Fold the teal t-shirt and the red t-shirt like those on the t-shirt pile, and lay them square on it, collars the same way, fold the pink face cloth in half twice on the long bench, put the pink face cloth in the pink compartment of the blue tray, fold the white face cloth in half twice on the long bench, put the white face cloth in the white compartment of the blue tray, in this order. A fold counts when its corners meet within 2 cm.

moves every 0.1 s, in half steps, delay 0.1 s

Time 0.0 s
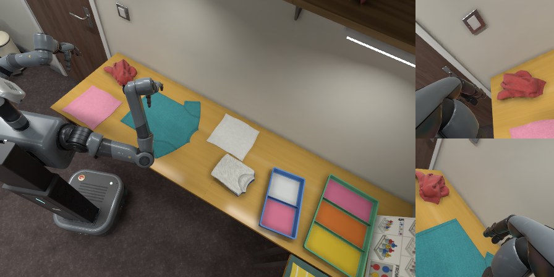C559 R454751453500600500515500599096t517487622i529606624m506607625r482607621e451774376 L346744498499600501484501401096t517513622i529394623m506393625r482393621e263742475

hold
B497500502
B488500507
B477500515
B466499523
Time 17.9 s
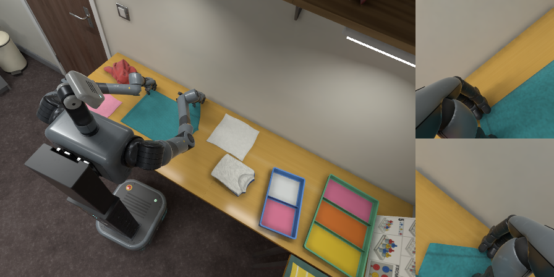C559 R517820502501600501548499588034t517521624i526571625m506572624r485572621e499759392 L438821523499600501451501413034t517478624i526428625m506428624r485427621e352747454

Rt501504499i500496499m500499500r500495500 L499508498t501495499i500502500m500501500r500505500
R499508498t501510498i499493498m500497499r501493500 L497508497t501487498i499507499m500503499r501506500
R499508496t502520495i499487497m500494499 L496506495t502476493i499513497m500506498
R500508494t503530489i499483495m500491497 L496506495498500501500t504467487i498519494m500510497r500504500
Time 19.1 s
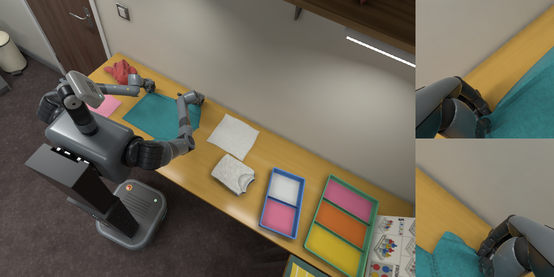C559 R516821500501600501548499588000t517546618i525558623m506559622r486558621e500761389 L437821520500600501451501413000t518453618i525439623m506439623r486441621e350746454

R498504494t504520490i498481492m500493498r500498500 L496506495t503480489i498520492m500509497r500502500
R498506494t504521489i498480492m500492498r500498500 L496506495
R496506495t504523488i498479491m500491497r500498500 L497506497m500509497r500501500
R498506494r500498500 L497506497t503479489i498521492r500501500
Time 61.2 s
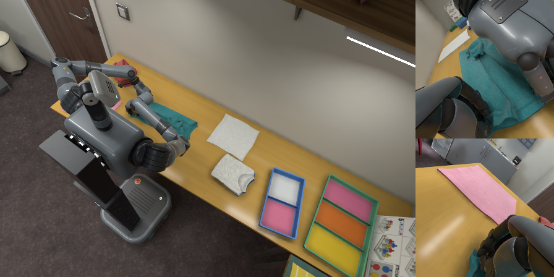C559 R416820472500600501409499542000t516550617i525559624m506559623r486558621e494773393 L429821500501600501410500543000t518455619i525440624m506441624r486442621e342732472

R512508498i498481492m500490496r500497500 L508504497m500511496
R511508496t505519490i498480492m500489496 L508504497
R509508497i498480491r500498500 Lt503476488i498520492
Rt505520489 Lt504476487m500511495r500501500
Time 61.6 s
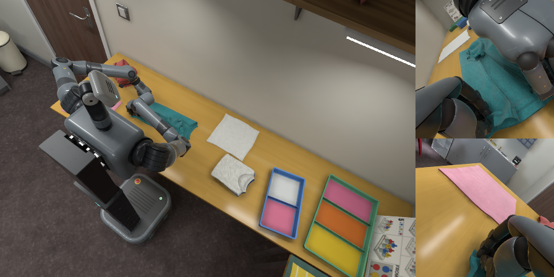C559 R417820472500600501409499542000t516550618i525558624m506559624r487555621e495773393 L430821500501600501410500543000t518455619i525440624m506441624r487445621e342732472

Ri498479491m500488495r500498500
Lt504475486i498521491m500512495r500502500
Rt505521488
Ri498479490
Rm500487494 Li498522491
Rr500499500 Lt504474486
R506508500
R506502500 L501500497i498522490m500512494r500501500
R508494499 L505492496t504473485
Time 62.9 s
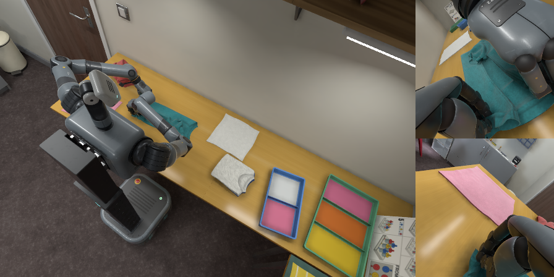C559 R419816471500600501409499542000t516551618i524552623m506558625r487552621e497773392 L432816499500600501410500543000t518455620i525441625m506442625r487448621e342730472

R513462495501500502500 L515462494501500504500
R519464493501500502500 L518464491501500504500
R524462491501500504500 L524464489502500506500
R529462487502500506500t506521488 L527462488504500505500
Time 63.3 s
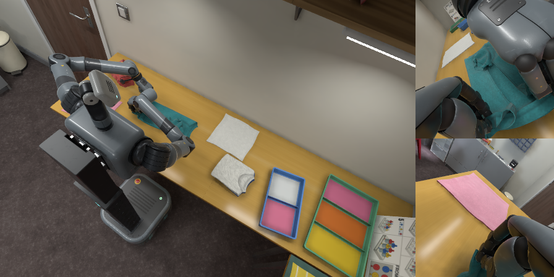C559 R422807470498600502409497542000t516551618i524553623m506558625r487552621e500771391 L435808498498600501410498543000t518455620i525441625m506442625r487448621e342726472

R531462486502500506500 L534464483505500507500e517484513
R534464483502500506500 L537466484503500508500
R538466482503500508500 L541470485503500508500
R540470481503498508500 L542472482503500508500
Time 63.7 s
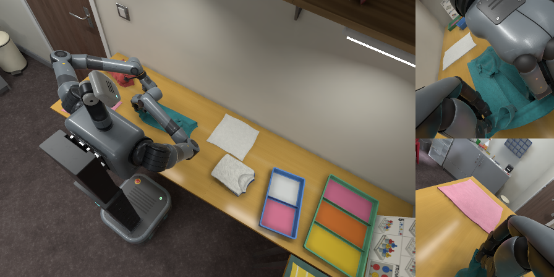C559 R429799467494600504410493542000t515551618i524553623m506559625r487552621e507771387 L441800495493600504410492543000t518455620i525441625m506442625r487448621e345724475

R543472478503498508500 L546470479505500509500
R546474479503500508500 L547470478505500509500
R551476477503500508500 L553470476505500509500
R554478474503500509500 L557472475506500511500
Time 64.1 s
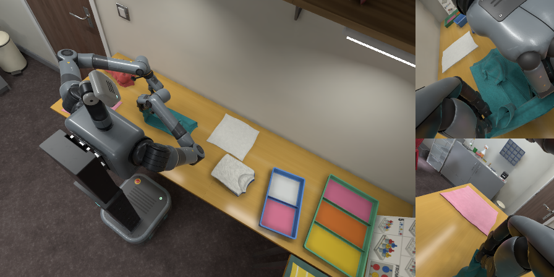C559 R438793463488599507410487542000t515551618i524553623m506559625r487552621e513771380 L450794491487599507411485542000t518455620i525441625m506442625r487448621e352724478

R558476472503500509500 L558474472505500513500
R562478471503500509500 L559478470505500513500
R562484471504500511500 L559484470506500511500
R560492472504500511500 L560490472506500511500
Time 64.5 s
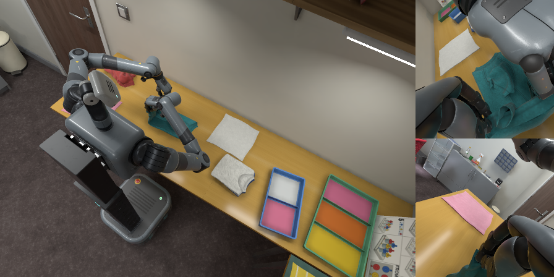C559 R450788457481598510411479541000t515551618i524553623m506559625r487552621e520770369 L463789485478597511412476542000t518455620i525441625m506442625r487448621e365725483

R560498472503500509500 L560498472506500511500
R558504472503500509500 L562504473506500511500e582498504
R558510472503500509500e505500443 L562512471506500511500
R557516470503500509500 L561514469506500511500
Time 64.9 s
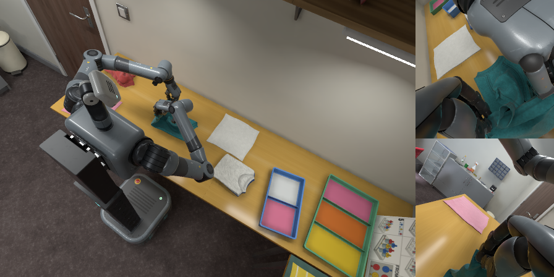C559 R462787451474596513413471540000t515551618i524553623m506559625r487552621e524770356 L475788479470594514415467540000t518455620i525441625m506443625r487448621e382726484

R557522470503500509500 L559520470506502511500
R556524473503500509500 L559522474506502511500
R554526478503500509500 L556524477506500511500
R550528480503498509500 L554524478505500509500
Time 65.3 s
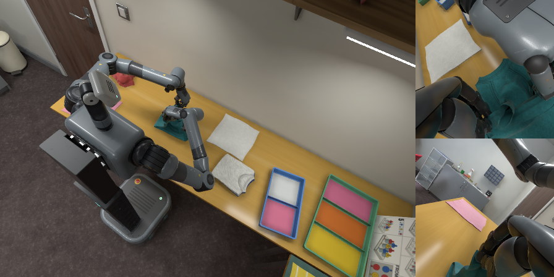C559 R475791445467593517416463539000t515551618i524553623m506559625r487552621e524770344 L488792474462591519418458539000t518455620i525441625m506443625r487448621e399728482

R550532480503498508500 L551528477505500509500
R550538480503500508500 L551532477505500507500
R551544481503500508500 L549542476505500507500
R551546481503500508500 L547550476505500509500r500501500
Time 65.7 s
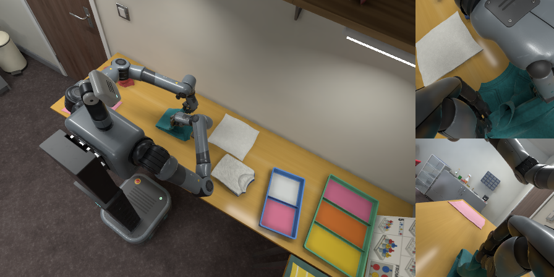C559 R485798441461590519418457538000t515551618i524553623m506559625r487552621e523770337 L499798469455587521422450538000t518454620i525441625m506443625r487448621e415730476

R548546480503500508500 L543552478505500509500
R542544480504500505500 L540546481505500507500
R530536483501500504500 L529536487
R521524488501500504500 L518522491503502501500
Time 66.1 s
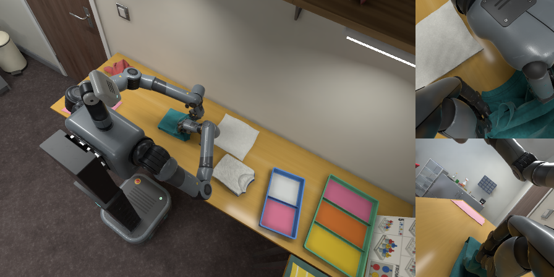C559 R496808437456587521421451537000t515551618i524553623m506559625r487552621e521771334 L508808464449583524425444536000t518454620i525441625m506443625r487449621e429735465

R511512496 L507512495
hold
R498500501
hold
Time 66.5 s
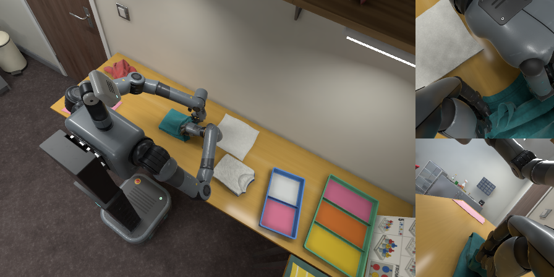C559 R499811435454586522422449536000t515551618i524553623m506559625r487552621e520772334 L511812463449582525426443536000t518454620i525441625m506443625r487449621e433736461

hold
R502502499 L502502499
R506506498 L504506499
R507508495 L508510497
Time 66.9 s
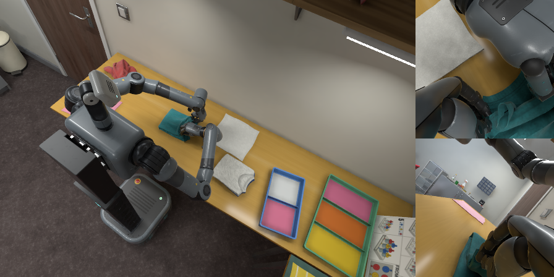C559 R498811435455586522421450536000t515551618i524553623m506559625r487552621e520772334 L511812463449582525426443536000t518454620i525441625m506443625r487449621e433736461

R509510495 L509512495
R509510495 L508510493
R507506495i499484492 L506506493
R505502496499500496500t505513493i499489495m500489495r500501500 L507502495499500496500t503481491i499518493m500509496r500498500
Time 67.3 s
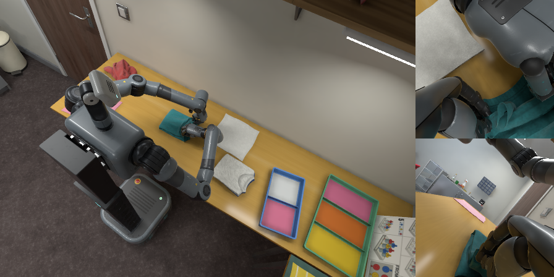C559 R500813434455586522422450536000t515551618i524553623m506559625r487552621e520772334 L512814462449582525426443536000t518454620i525441625m506443625r487449621e435737458

R506498498497500492500t503497501i500499499m500496498r500505500 L507496495497500492500t500498499i499507497m500502498r499494500
R506496498493500488500t501481505i501509501m500503499r499508499 L506492498493500488500t499513503i500498500m500495500r499489500e482494521
R504494499492500484500t502483505i500506501m500501499r499506500 L505492496492500484500t499512503i500500499m500498500r499493500
R502494499491500482500t502476505i501509501m500506499r499509500 L502494499491498482500t500517503i501493500m500492500r499492500
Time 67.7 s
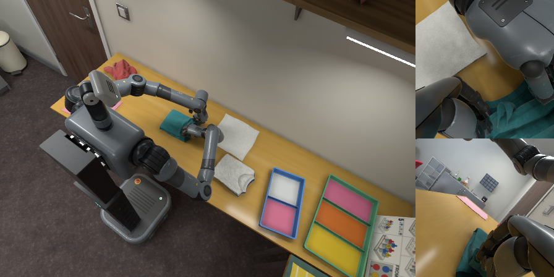C559 R502813433459589520419455537000t515548619i524555623m506559625r487556621e521771333 L514814461453585523423448537000t517458621i525441624m506442624r487443621e433737460

R502492499492500484500t501491502i500504501m500503501r500505500 L502494499491498482500t500507501i500497500m500497500r500498500
R502492499495500487500t500492501i501507501m500507501r499508500 L502494499492500484500t500507500i501493500m500493500r499493500
R502494499497500491500t499495500i501507501m500507501r499507500 L500496500494500489500t500505500i501493500m500494500r499493500
Ri501506500m500506500 L500498500498500494500t500505500
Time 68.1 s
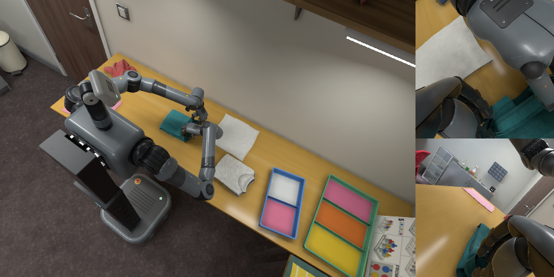C559 R503812433470594515414467540020t517528624i525564625m506564625r486564621e524768333 L515812461465592517417461539019t517472624i525436624m506436625r486436621e427738465

R500500500499500498500 Lm500497500
Rr500501500
hold
R500498500
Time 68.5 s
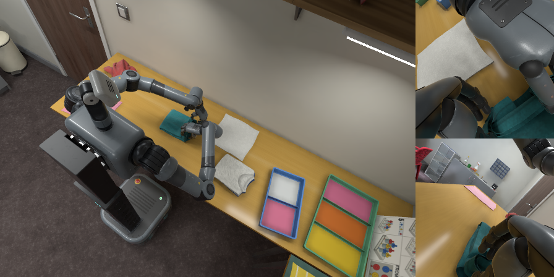C559 R503812433472595514414469540030t517524624i526570625m506570625r485570621e525767333 L516812461467593517416463540030t517476624i526430624m506430625r485430621e425738466

R497494499499500496500 L494496500499500498500
R496490499494500489500 L487488500496500495500
R494484500492500484500 L479480501495500491500
R491480503490500478500 L473478501495500491500
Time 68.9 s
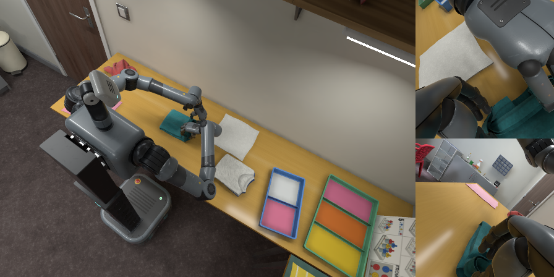C559 R503810433477597511412475541030t517524624i526570625m506570625r485570621e525766333 L514811461469594515415466540030t517476624i526430624m506430625r485430621e423738468

R489482504489500476500 L467480502497500491500
R489486504489500476500 L467484504497500491500
R486492507490500478500 L464492507495500493500
R480498509491500480500 L462500507497500497500
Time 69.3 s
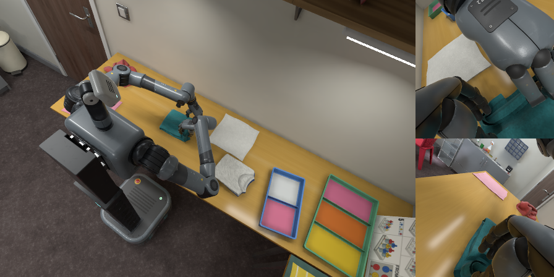C559 R501807433494600504409493542030t516524624i526570625m506570625r485570621e529763336 L508807461476596513413473541030t517476624i526430624m506430625r485430621e413738474

R474502510491500480500 L462506507497500499500
R471506508491500482500 L464508507497500499500
R476508509494500483500 L470510507499500498500
R483510506495500487500 L481512505499500498500e481498507
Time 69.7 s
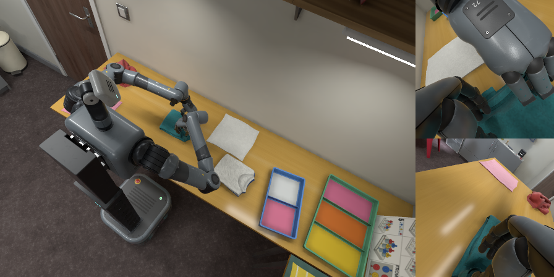C559 R496808435508600497410509542030t516524624i526570625m506570625r485570621e530763342 L500808463478597511412476542030t517476624i526430624m506430625r485430621e404739478

R492512503497500491500 L492516501
R500516500495500493500 L501518497
R505518496 L505516496
R509516495499500498500 L507514495
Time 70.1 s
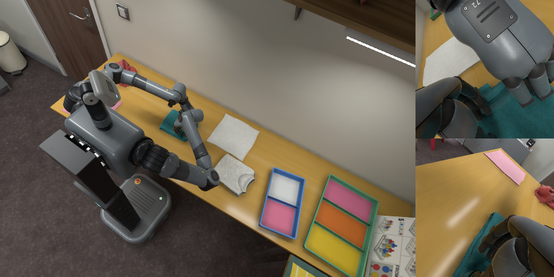C559 R495811436515599493411517541030t516524624i526570625m506570625r485570621e530763345 L498811463479597511412476542030t517476624i526430624m506430625r485430621e401740478

R514510493 L512510493
R519504489 L521504488
R529502485 L532502484
R535504481 L537504478
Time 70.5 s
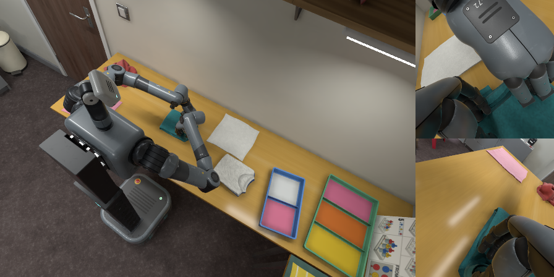C559 R499813434516599493411517542030t516524624i526570625m506570625r485570621e530763343 L502813461479597511412476542030t517476624i526430624m506430625r485430621e404741477

R539504479 L537504480
R535504479 L536502482
R530504483 L532500484
R527504486 L528502483
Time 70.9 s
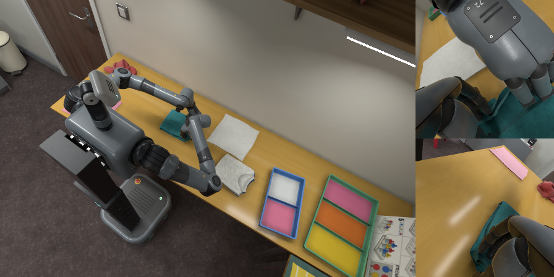C559 R507814429516599494411517542030t516524624i526570625m506570625r485570621e531760338 L510814457478597511412476542030t517476624i526430624m506430625r485430621e412742473

R526504488 L526502484
R524504489 L525504487
R521502488 L521504492
R519500489 L514502497
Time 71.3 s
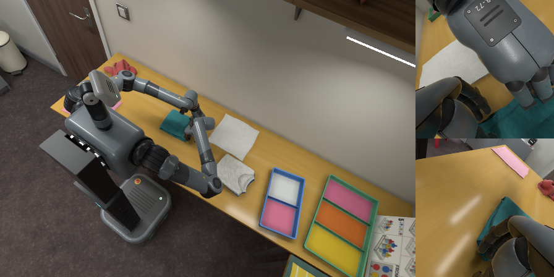C559 R512815427516599493411517542030t516524624i526570625m506570625r485570621e532758335 L516815454478597511412476542030t517476624i526430624m506430625r485430621e418743469

R514490491 L507492502499500496500
R510478492501500502500 L502480506498500494500
R509462490501500504500 L498464507497500491500
R510448488503500508500 L496450508495500487500
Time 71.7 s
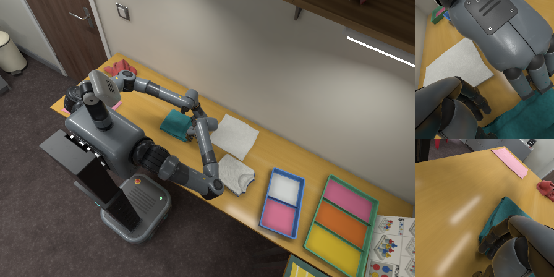C559 R515811425515599494410516542030t516524624i526570625m506570625r485570621e533756333 L517812454481598510412479542030t517476624i526430624m506430625r485430621e419743469

R508444486503500508500 L497444510493500488500e472482523
R503446486503500508500 L498446511493500488500
R503458490502500506500 L499456509494500489500
R502472493501500504500 L498472505495500493500
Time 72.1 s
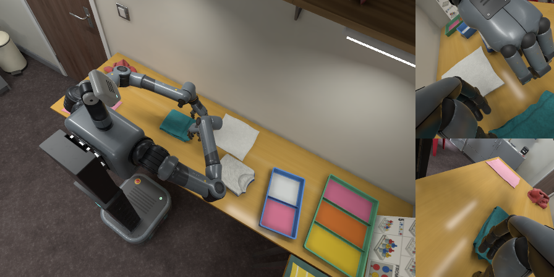C559 R516800422509599497410510542030t516524624i526570625m506570625r485570621e534751329 L517801456491599506410489543030t517476624i526430624m506430625r485430621e413740474

R501486497 L499486504
hold
L500498500
hold
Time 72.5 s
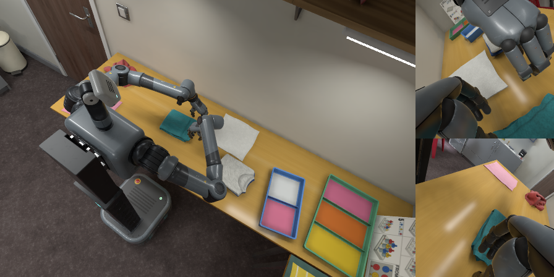C559 R517797422508600497410509542030t516524624i526570625m506570625r485570621e535750328 L517798457493600504410492543030t517476624i526430624m506430625r485430621e411739475

Rt500498500i500501500m500501500r500501500 L498500501
R496500501501504502500 L489498506
R496500501501510502500i500502500m500502500r500502500 L477496513499500498500
R495500504501518504500t500497500i500504500m500504500r500504500 L460492525499500496500
R493500505501524504500t500498500i500502500m500502500r500502500 L445490535498500494500
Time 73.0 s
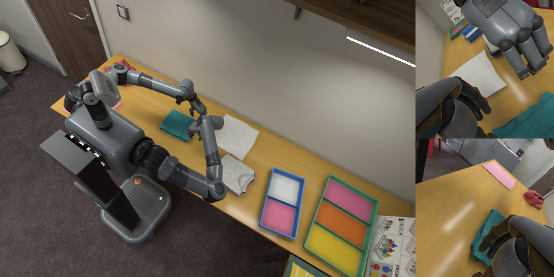C559 R516797422507600497411508545032t516522624i526571625m506571625r485571621e534750327 L515797458493600504410492543030t517476624i526430624m506430625r485430621e408739476

R491500505503528503500t500494500i501506500m500506500r499506500 L430490541496500495500
R489498506504532505500t500498500i500501500m500501500r500501500 L421490546496500495500e415490523
R490498508504536505500t500493500i501506500m500506500r499506500 L418490549497500497500
R490500508503536503500t500498500i500501500m500501500r500501500 L420488549497500497500
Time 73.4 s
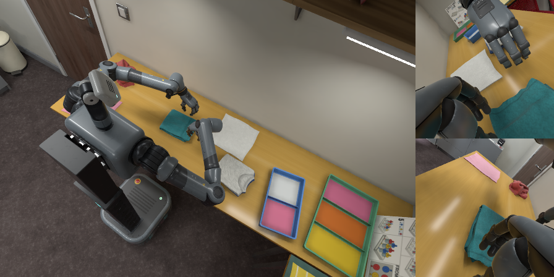C559 R514797423503600498422504562042t516518624i526576625m506576625r485576621e532751323 L501795466498600502410497543030t517476624i526430624m506430625r485430621e392738481

R490500508505536502500t500493500i501506500m500506500r499507500 L423486545
R488500507505536502500t501499500i500501500m500501500r500501500 L427486544499500498500
R488502509503534501500t501494500i501506500m500506500r499506500 L430490541499500498500
R487502511500534500500t500499500i500502500m500502500r500501500 L431494538
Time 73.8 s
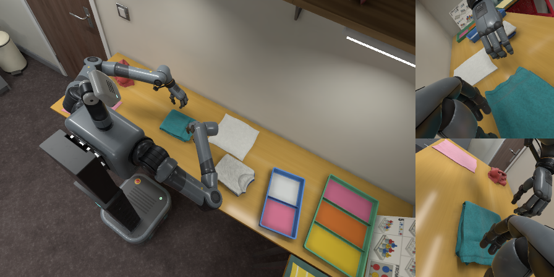C559 R512797425501600500442500581051t516513624i527580625m506581625r484581621e529752318 L484792476500600501410500543030t517476624i526430624m506430625r485430621e375736482

R486502514500536500500t500493500i501507500m500507500r499507500 L430496536498498501500
R485502516502536499500t500498500i500502500m500502500r500502500 L429496532498494501500
R485502516502534499500t500493500i501506500m500507500r499507500 L427496527499494503500e440470488
R483502517502534499500t500497500i500502500m500503500r500503500 L425496523501494502500
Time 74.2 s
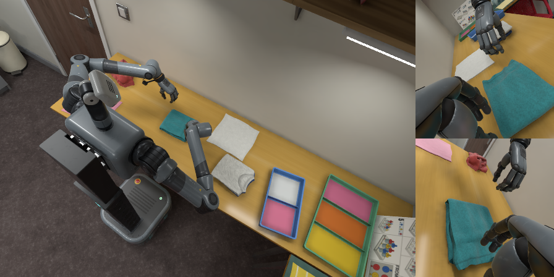C559 R509798428500600500465500594061t517508624i527586625m506586625r484586621e526756317 L469791484501600501409501541030t517476624i526430624m506430625r485430621e361732480

R485504518502536499500t500492500i501507500m500508500r499507500 L429496522500492500500
R486506520500536500500t500497500i500503500m500503500r500503500 L432494523498490501500
R483504523500536500500t500493500i501507500m500506500r499506500 L434494524500492500500
R483504523500536500500t500496500i500504500 L434496522500492500500
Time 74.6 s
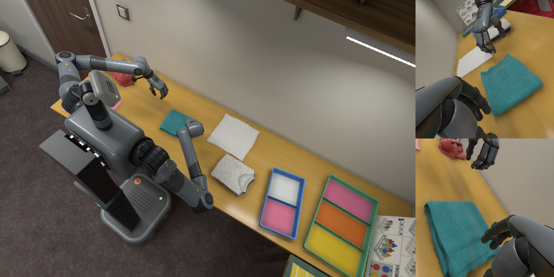C559 R506799431500600501491499600074t517502624i528592625m506593625r483592621e522764320 L454790489501600501407501536030t517476624i526430624m506430625r485430621e348726476

R484504525502536499500t500494500i501506500m500505500r499506500 L437498519499492503500
R482504526502534499500m500504500 L442498515499492503500
R482506528500534500500t500496500i500504500m500504500r500504500 L451500512500492500500
R482508528500536500500t500496500i500503500m500504500r500504500 L459500511500494500500
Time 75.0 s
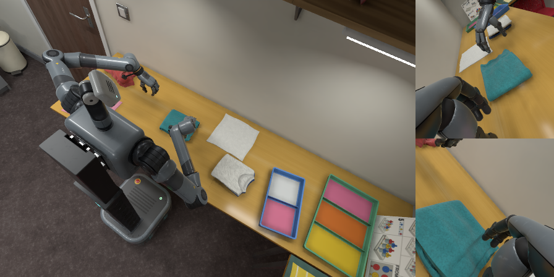C559 R502799437500600501518499598086t516495624i528598625m506598625r483598621e516773327 L440790493501600501405500530030t517476624i526430624m506430625r485430621e338719470

R483510530499536498500 L469500509500494500500
R483510530499534498500t500497499i500502499m500503499r500503500 L475498507
R482510528502534499500m500503499 L484498504
R484510527502536499500t500498499i500503499r500502500 L491500503498498501500
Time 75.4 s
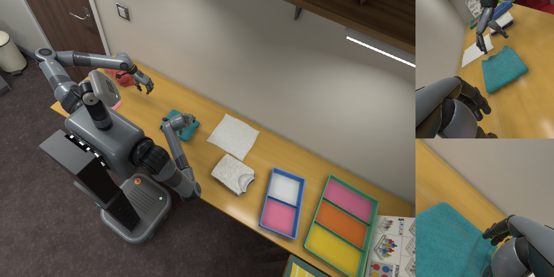C559 R499801443501600500543499590094t516491623i529601625m506602625r482602621e509781337 L433789495501600501403501526030t517476624i526430624m506430625r485430621e333715467

R484512527500536500500t501498499m500502500r500502500
R482512526500534500500t501500500i500500501m500500501r500500499
R482512526499532498500t500498500i500501500m500502500r500502500
R485512523499532498500t500500501i500499500m500499500r500499500
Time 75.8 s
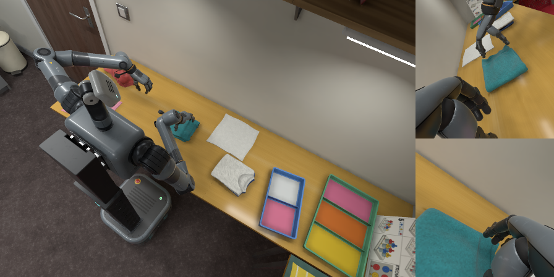C559 R495804448501600501566499575096t517489622i529604624m506604625r482604621e502786347 L432789495501600500403501525030t517476624i526430624m506430625r485430621e333714466

R490512519500530500500t500498500i500502500m500502500r500502500
R493512515500528500500m500502500r500502500
R495512515500524500500
R494512513502522499500
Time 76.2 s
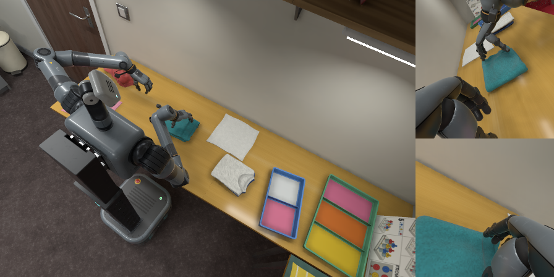C559 R492806453502600500581499559096t517488622i529605624m506606625r482606621e495788356 L432789495501600500403501525030t517476624i526430624m506430625r485430621e333714466

R495514508500520500500
R496518506500520500500
R497522503500518500500
R497524503500516500500e492500507
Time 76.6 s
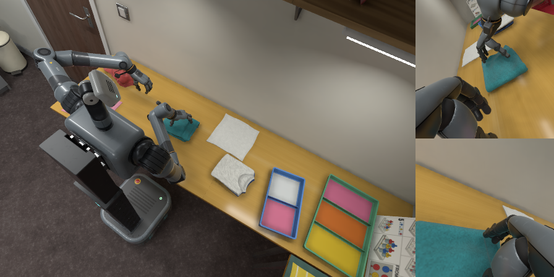C559 R491810455502600500589498545096t517488622i529604624m506607625r482607621e490789360 L432789495501600500403501525030t517476624i526430624m506430625r485430621e333714466

R498524501500512500500
R501520502500508500500
R501520502
R501518502
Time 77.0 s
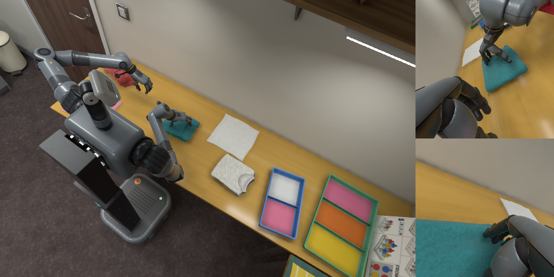C559 R491815455502600500593498536096t517488622i529604624m506607625r482607621e488789362 L432789495501600500403501525030t517476624i526430624m506430625r485430621e333714466

R499518498
R501516497
R499510498
R500506500
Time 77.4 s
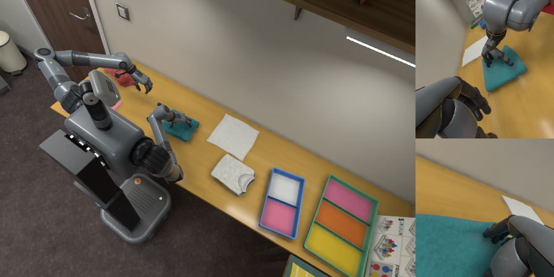C559 R491818455502600500593498536096t517488622i529604624m506607625r482607621e488789361 L432789495501600500403501525030t517476624i526430624m506430625r485430621e333714466

R500504500i500502499
hold
Ri500503499
hold
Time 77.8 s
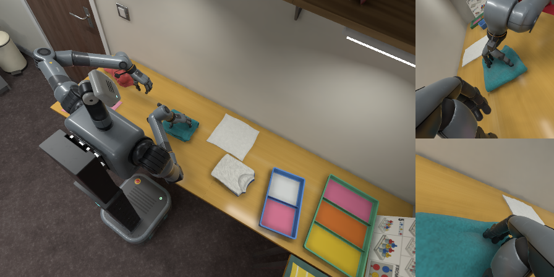C559 R491819455502600500593498536096t517488622i529603624m506607625r482607621e488789361 L432789495501600500403501525030t517476624i526430624m506430625r485430621e333714466

Ri500504499
Rt500499500
Ri500502499
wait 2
R500504500
R500506500
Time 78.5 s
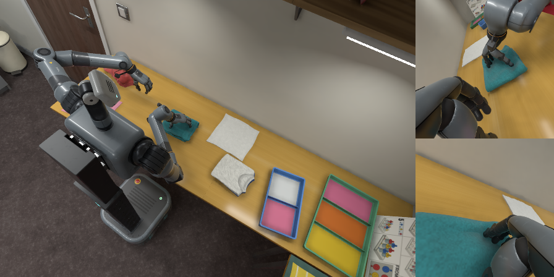C559 R491819455502600500593498536096t517487622i529605624m506607624r482607621e488789361 L432789495501600500403501525030t517476624i526430624m506430625r485430621e333714466

R500506500500498500500
R500504500500494500500
R500504500500486500500
R500506500500480500500
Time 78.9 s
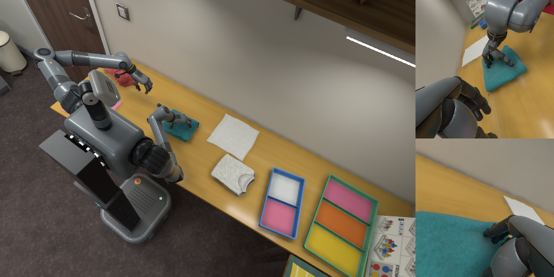C559 R491819455502600500592498539096t517487622i529605624m506607624r482607621e488789360 L432789495501600500403501525030t517476624i526430624m506430625r485430621e333714466

R500504500500474500500i500504498
R500504500498470501500t499501499
R499504498499466503500
R499504498501464502500t498501500
